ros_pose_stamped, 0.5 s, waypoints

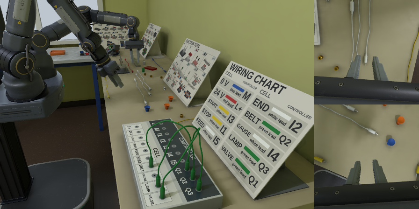R 448 -159 907, 44 10 -89, 48 -87 15, 26. L 590 196 922, 0 -15 -99, -100 3 0, 26. Base. Camera 364 -1171 1267, 23 88 -42, 97 -26 0
right_pose: {position: {x: 0.4482, y: -0.1586, z: 0.9070}, orientation: {x: 0.937, y: 0.259, z: 0.233, w: 0.013}}
right_gripper: {position: 0.0256}
left_pose: {position: {x: 0.5897, y: 0.1959, z: 0.9221}, orientation: {x: 0.694, y: -0.716, z: 0.054, w: 0.054}}
left_gripper: {position: 0.0257}
base: {forward: 0.0000, left: 0.0000, turn_left: 0.000}

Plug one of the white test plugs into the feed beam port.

right_pose: {position: {x: 0.4754, y: -0.1550, z: 0.8923}, orientation: {x: 0.920, y: 0.364, z: 0.114, w: 0.087}}
left_pose: {position: {x: 0.5858, y: 0.2329, z: 0.9223}, orientation: {x: 0.696, y: -0.718, z: 0.003, w: 0.000}}
base: {forward: 0.0000, left: 0.0004, turn_left: 0.000}
